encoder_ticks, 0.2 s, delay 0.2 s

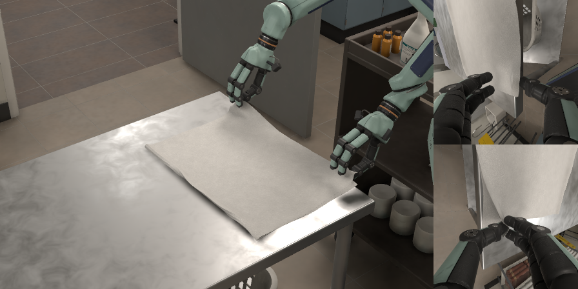R joints 42 49 28 80 -26 42 -74, 730 -396 54, 38 37 -85, 61 60 52, 0, tips 0 -7 177, 15 5 179, -15 9 178. L joints -81 73 -20 104 -54 59 127, 400 -119 29, 51 50 -70, -50 -49 -71, 50, tips 0 37 176, 15 -36 178, -15 -35 178. Torso joints 584. Camera 483 1478 1191, 14 -81 -57, -99 -17 0
2524,2606,2372,2961,1751,2524,1202,0,0,-7,177,15,5,179,-15,9,178,1123,2877,1821,3227,1438,2720,3498,50,0,37,176,15,-36,178,-15,-35,178,584

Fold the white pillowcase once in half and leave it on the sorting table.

2523,2607,2371,2960,1751,2524,1203,0,0,20,162,15,-15,169,-15,-11,168,1125,2853,1817,3233,1437,2730,3477,50,0,37,176,15,-36,178,-15,-36,178,584
